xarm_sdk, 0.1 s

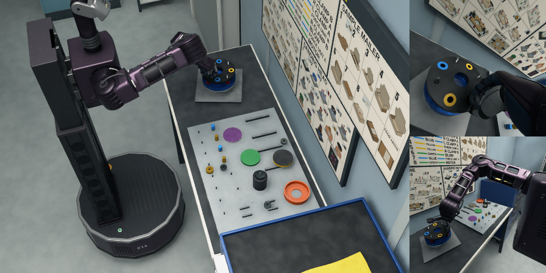R 464 55 120, 0 1 -100, 89 -46 0, 18, tips 12 22 105, 20 53 105, 5 52 105, -9 36 47, -18 35 43. Base. Camera 129 -1400 1577, 12 61 -78, 96 -28 -7
arm.set_servo_cartesian([463.9, 54.5, 120.1, -179.9, -0.4, 62.5])
arm.set_gripper_position(187)
arm.move_thumb(11.8, 22.2, 104.6)
arm.move_index(19.5, 53.4, 105.3)
arm.move_middle(5.4, 51.7, 104.7)
arm.move_ring(-8.9, 36.1, 47.0)
arm.move_little(-18.4, 34.9, 42.6)
base.move(0.0, 0.0, 0.0)

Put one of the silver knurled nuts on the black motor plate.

arm.set_servo_cartesian([464.7, 54.0, 119.1, -180.0, -0.2, 53.1])
arm.set_gripper_position(30)
arm.move_thumb(15.8, 37.2, 100.6)
arm.move_index(18.4, 47.0, 103.3)
arm.move_middle(5.2, 48.5, 103.6)
arm.move_ring(-8.6, 35.8, 47.3)
arm.move_little(-18.1, 34.9, 42.4)
base.move(-0.1, -0.1, 0.0)
